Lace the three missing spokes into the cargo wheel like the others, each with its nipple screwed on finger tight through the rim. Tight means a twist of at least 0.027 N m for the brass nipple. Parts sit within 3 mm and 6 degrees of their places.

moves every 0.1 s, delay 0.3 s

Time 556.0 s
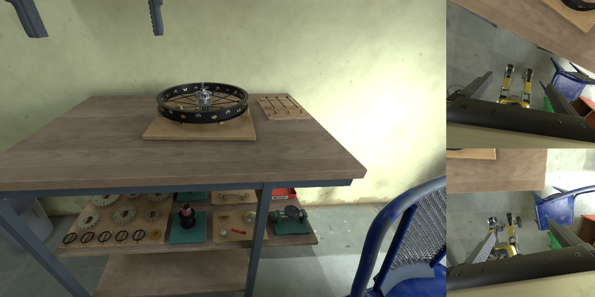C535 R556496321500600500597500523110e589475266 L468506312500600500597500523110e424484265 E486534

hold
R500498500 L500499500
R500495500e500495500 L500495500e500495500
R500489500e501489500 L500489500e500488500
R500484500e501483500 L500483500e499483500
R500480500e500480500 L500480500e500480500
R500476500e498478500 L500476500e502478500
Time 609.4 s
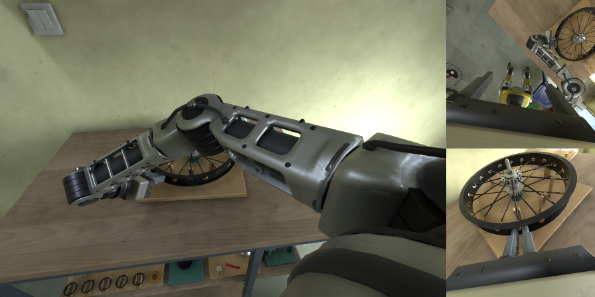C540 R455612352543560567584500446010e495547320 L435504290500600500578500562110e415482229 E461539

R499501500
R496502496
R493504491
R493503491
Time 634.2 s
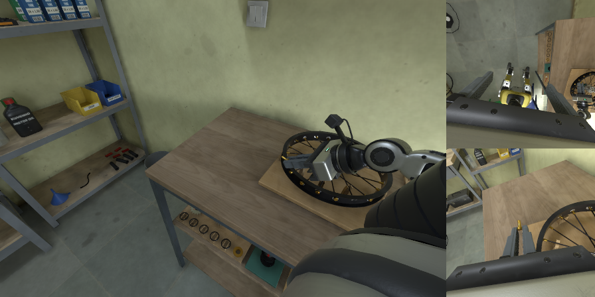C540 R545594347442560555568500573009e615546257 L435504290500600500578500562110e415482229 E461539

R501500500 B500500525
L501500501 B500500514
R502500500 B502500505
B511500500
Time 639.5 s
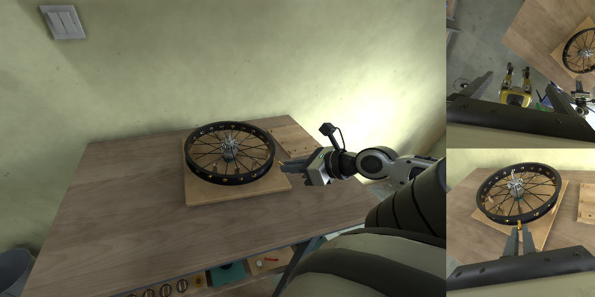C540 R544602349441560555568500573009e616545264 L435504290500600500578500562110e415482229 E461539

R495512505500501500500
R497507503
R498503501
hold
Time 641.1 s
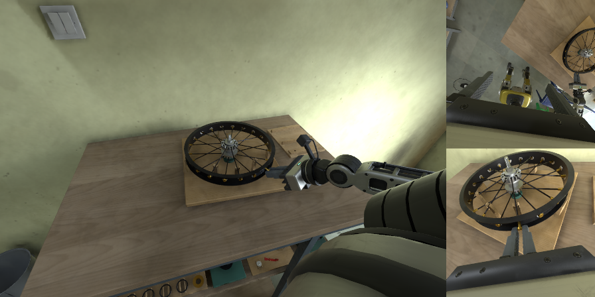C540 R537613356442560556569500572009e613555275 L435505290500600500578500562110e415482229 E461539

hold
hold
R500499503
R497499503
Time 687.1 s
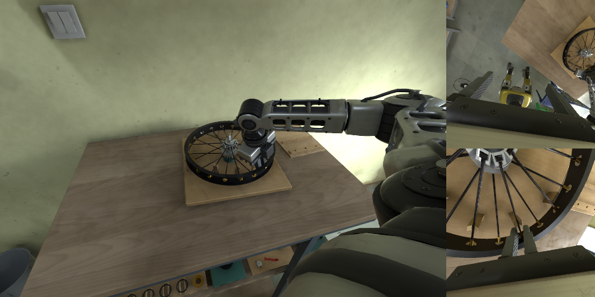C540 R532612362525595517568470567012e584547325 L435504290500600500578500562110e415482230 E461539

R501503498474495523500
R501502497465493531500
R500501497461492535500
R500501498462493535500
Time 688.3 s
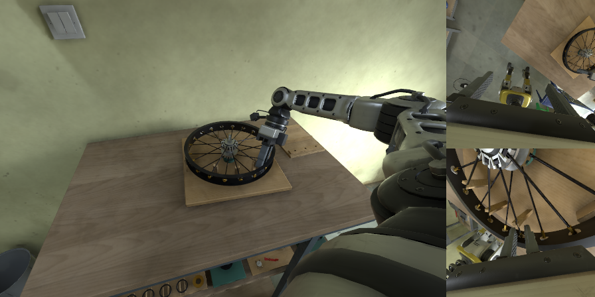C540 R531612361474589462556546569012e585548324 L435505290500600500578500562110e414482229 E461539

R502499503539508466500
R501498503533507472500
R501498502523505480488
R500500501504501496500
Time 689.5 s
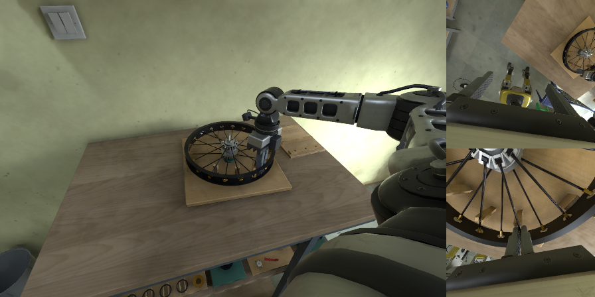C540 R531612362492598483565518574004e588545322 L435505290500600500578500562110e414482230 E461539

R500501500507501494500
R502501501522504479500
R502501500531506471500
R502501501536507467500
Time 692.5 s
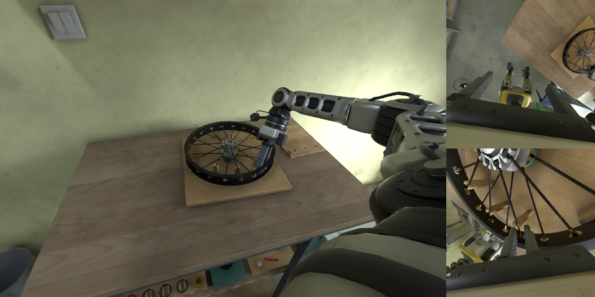C540 R531612361468584456551555566018e584549324 L435505290500600500578500562110e414482229 E461539

R502502502535507466500
R502501503538508464500
R501499503538507466500e476515514
R500497503532506473500
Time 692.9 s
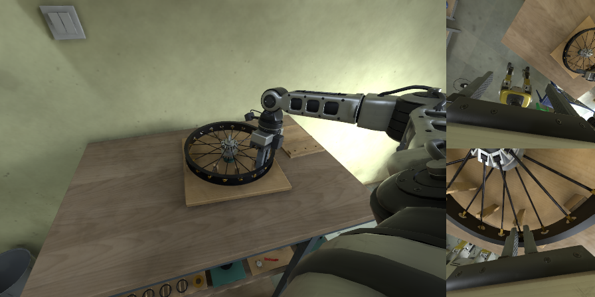C540 R532613362497599488567511574013e588545322 L435505290500600500578500562110e415482230 E461539

R500497502520504484487
R500499500500501500500
R500503499482497514500
R500503498469494526500
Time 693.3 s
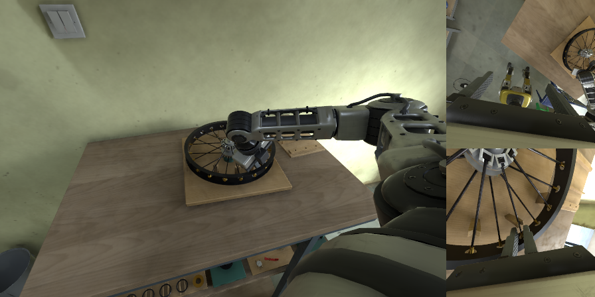C540 R532612362541585534564447556010e580550327 L435504290500600500578500562110e415482230 E461539

R499502496463492534500
R499502496462492536500
R500501497463493534500
R500500498469494529500
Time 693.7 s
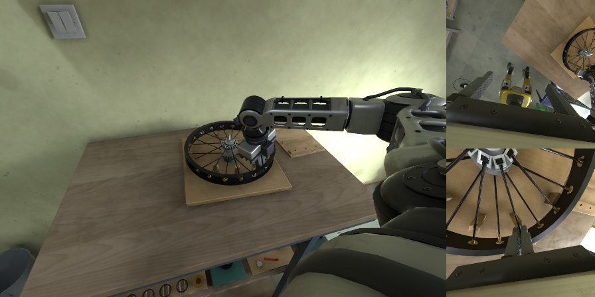C540 R532612363522596515569474568005e585547325 L435504290500600500578500562110e415482230 E461539

R500500498477495523514
R501500499493498508508
R501500501510502491500
R502500501523505477500
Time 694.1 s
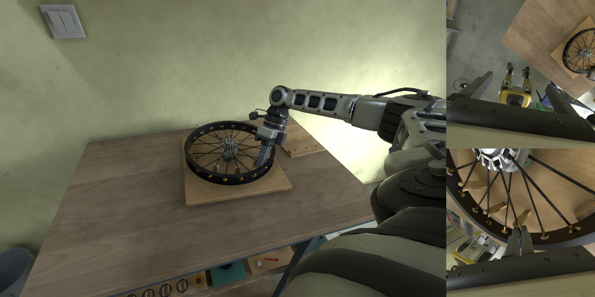C540 R531611361471587460554549568006e586547323 L435504290500600500578500562110e415482229 E461539

R502501501532507470500
R502502502536507466500
R502501503538507464500
R501499503536507467500e474516514
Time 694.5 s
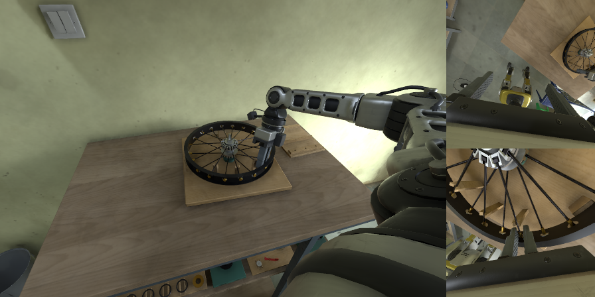C540 R531612361482594472561533572013e587546323 L435504290500600500578500562110e415482230 E461539

R500497502530506475500
R500498502516504487487
R500500500497500503500
R500503499480496517500
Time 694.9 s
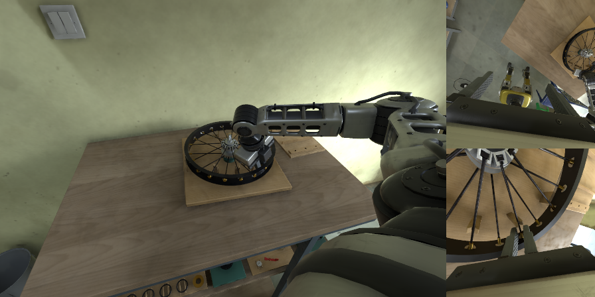C540 R532613362536589528565455561013e582549325 L435505290500600500578500562110e415483229 E461539

R500503498468493528500
R499502497462492534500
R499501497461493536500
R499500498464493534500
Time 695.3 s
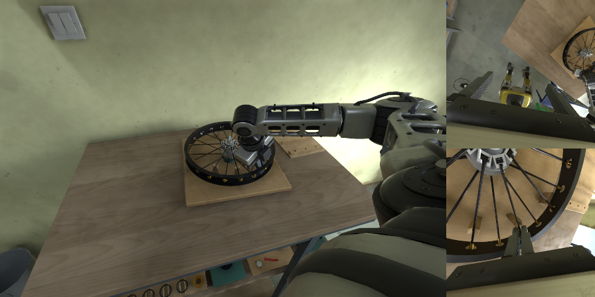C540 R532612363531592524567460563005e582549325 L435505290500600500578500562110e414483230 E461539

R500499499471494529500
R500500499479496521515
R500501499496499504508
R500501500513502488500
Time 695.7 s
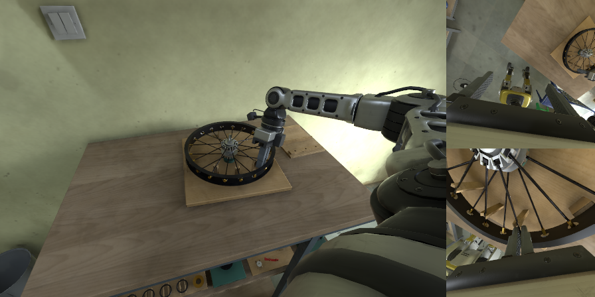C540 R531612362477591466558541570005e587546323 L435505290500600500578500562110e414483229 E461539

R502500501526505475500
R502501502533507469500
R502501502537507466500
R502500502539508464500
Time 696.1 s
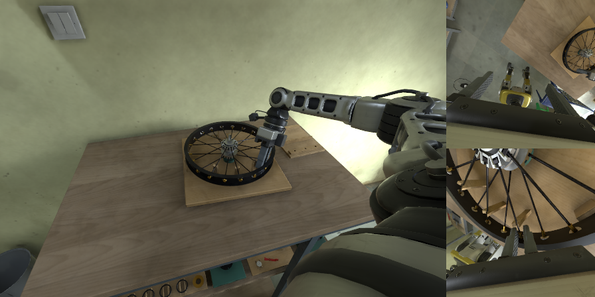C540 R531613361479592468559538571013e586548323 L435505290500600500578500562110e414483229 E461539

R500498503536507469500e473518515
R500498502528506476488
R501498502512503490500
R499501500493499506500
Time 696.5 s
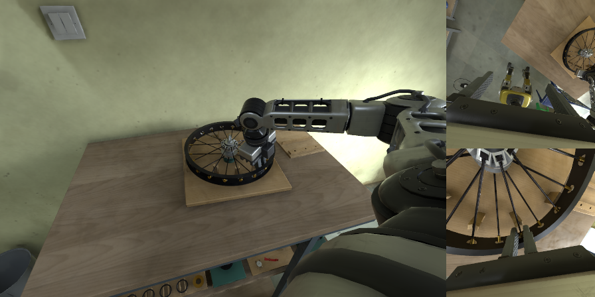C540 R532613362528594521568465565013e585547324 L435505290500600500578500562110e414482230 E461539

R500503498476495520500
R500503497465493530500
R499502497462493535500
R499501497462493535500
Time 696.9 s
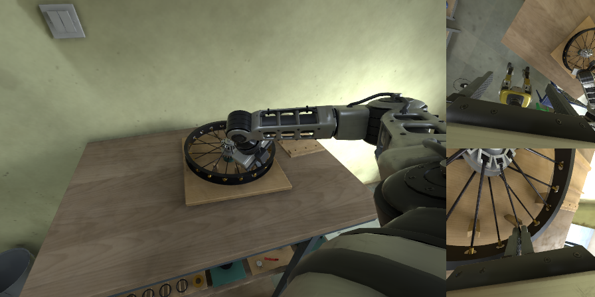C540 R532611363538587531565451558005e580550327 L435504290500600500578500562110e415482230 E461539

R499499498466493533500
R500499499472494527500
R500499499480496520500
R500499500489498511500
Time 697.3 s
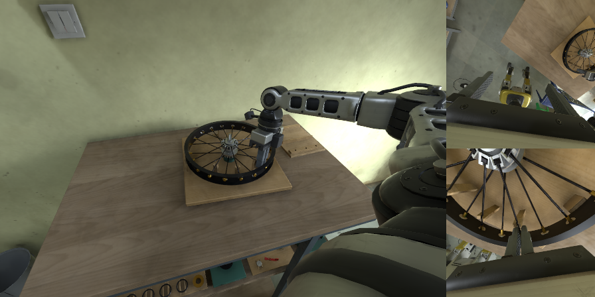C540 R531612362491598481565520573005e588544322 L435504290500600500578500562110e415482230 E461539

hold
hold
R501500500500500500514
R501500500500500500512
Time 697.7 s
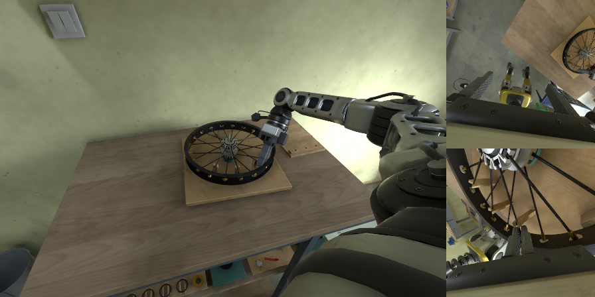C540 R531611361464580452548560564005e583550325 L435504290500600500578500562110e415482230 E461539

hold
R501499501502500498500
R502497503505501495500
R502492503511502489500
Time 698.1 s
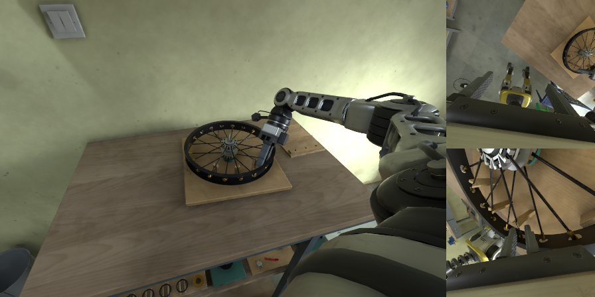C540 R531611361464580452548560564017e583550325 L435504290500600500578500562110e415482230 E461539

R502486502517504484505
R497482498519508481500
R492480493519512480500
R483483488515519482500
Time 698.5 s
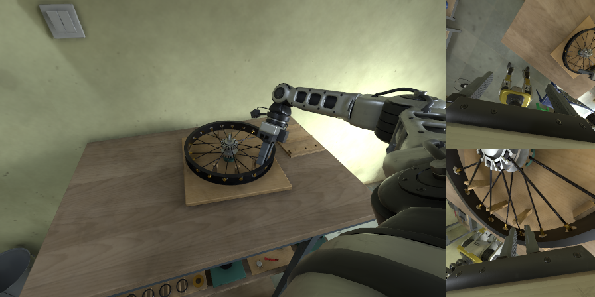C540 R532609362474589463556545570019e585547324 L435504290500600500578500562110e415482230 E461539

R475488485510527487500
R471494484506531491500
R470499485503532494500
R475502488501526497500
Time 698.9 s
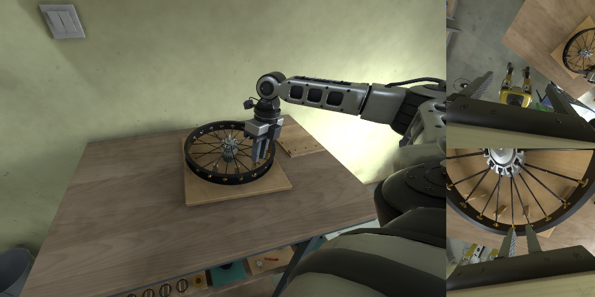C540 R527601359495599490579510561022e589542322 L435504290500600500578500562110e415482230 E461539

R483503493501518498500
R492502497500510499500
hold
R500500500
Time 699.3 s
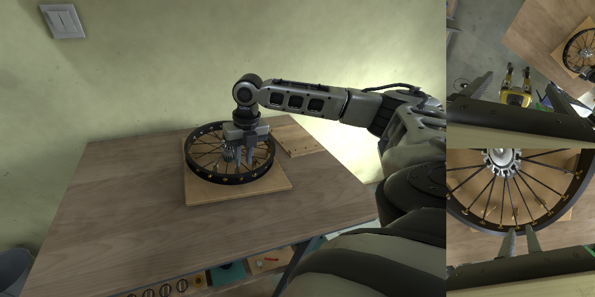C540 R515601354501600495597500524022e582546326 L435504290500600500578500562110e415482230 E461539

hold
R500500500500500500503
R500503500
R500508499500500500493
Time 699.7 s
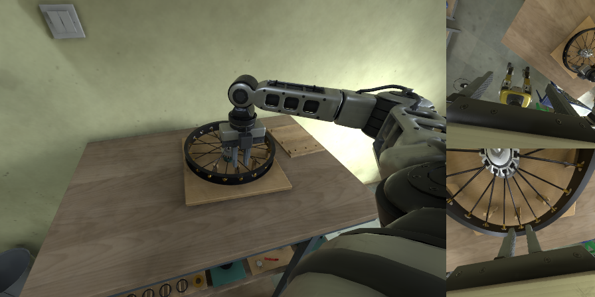C540 R514601353501600495598500518022e580547327 L435504290500600500578500562110e415482230 E461539

R500514499501500497500
R499518498502501491500
R499516498503502483500
R500511500505504476495
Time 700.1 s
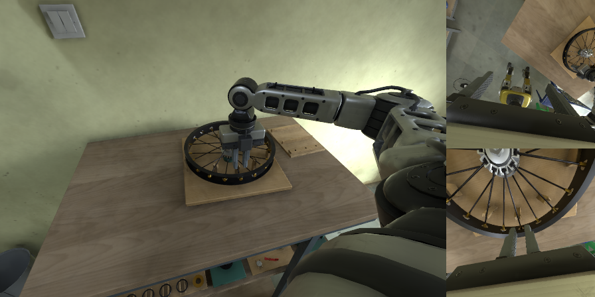C540 R514603353502600495598499518018e580548327 L435504290500600500578500562110e415482230 E461539

R501507500506505472500
R501505500506504471500e452503513
R500504500505503475500e459494511
R500502500504502483487e470492508
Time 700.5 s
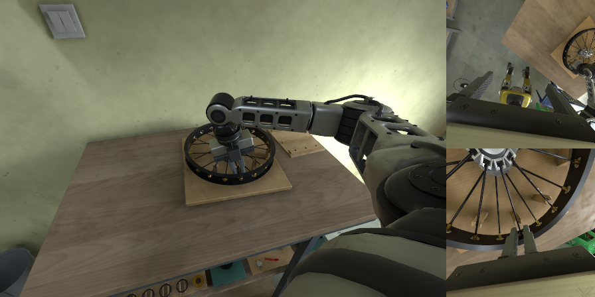C540 R514609352524597499596476515013e570553331 L435504290500600500578500562110e415482230 E461539

R500502500501500499500e496487504
R499502500497498517500e526484499
R499504499493495534500e555485490
R497505498490493547500e574488477
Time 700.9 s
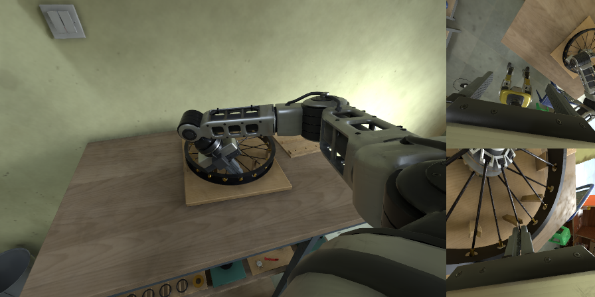C540 R514611353558582504581442507005e553553336 L435504290500600500578500562110e415482230 E461539

R497504498489492552500
R497503497489491551500
R497502497491492545500
R497501498493494536500
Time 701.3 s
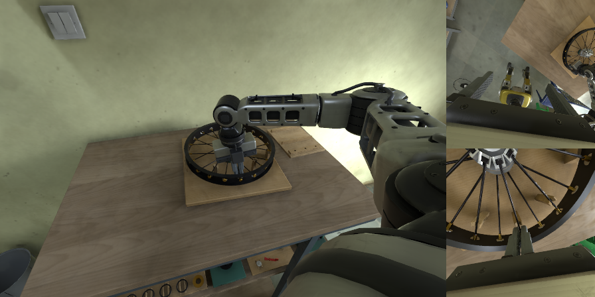C540 R514612353517599498597484515004e573547331 L435504290500600500578500562110e415482230 E461539

R498501499496497521515
R499502499501500498508
R499503498505503477500
R500501499508505462500
